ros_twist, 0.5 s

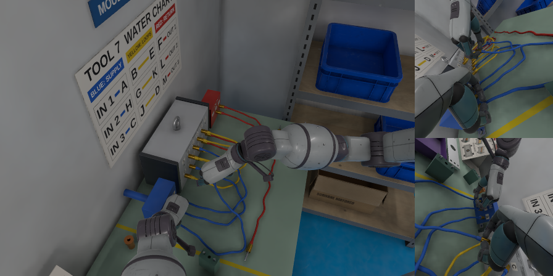R 619 -96 103, 37 -26 -89, 56 83 0, 1, tips 24 41 133, 27 70 136, 9 56 79. L 658 77 46, 28 -4 -96, -23 97 -11, 0, tips 26 -40 135, 29 -65 134, 9 -56 79. Base. Camera 299 428 961, 37 -58 -73, -85 -53 0

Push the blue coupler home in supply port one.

right_twist: {linear: {x: -0.001, y: 0.001, z: 0.000}, angular: {x: 0.00, y: 0.00, z: 0.00}}
right_gripper: {position: 0.000}
right_thumb: {thumb_x: 0.000, thumb_y: 0.000, thumb_z: 0.000}
right_index: {index_x: 0.000, index_y: 0.000, index_z: 0.000}
right_middle: {middle_x: 0.000, middle_y: 0.000, middle_z: 0.000}
left_twist: {linear: {x: 0.000, y: 0.000, z: 0.000}, angular: {x: 0.00, y: 0.00, z: 0.00}}
left_gripper: {position: 0.007}
left_thumb: {thumb_x: -0.001, thumb_y: 0.014, thumb_z: 0.001}
left_index: {index_x: -0.001, index_y: -0.019, index_z: 0.002}
left_middle: {middle_x: 0.000, middle_y: 0.002, middle_z: 0.006}
cmd_vel: {linear: {x: -0.001, y: 0.000}, angular: {z: 0.000}}
